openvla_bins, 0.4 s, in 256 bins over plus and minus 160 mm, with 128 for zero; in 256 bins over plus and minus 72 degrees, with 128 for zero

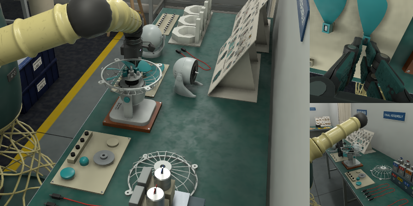R -84 -114 1562, 0 82 57, -27 55 -79, 10. Base. Camera 844, -1 -82 -57

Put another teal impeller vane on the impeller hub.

127 122 123 128 128 128 12 128 128 128
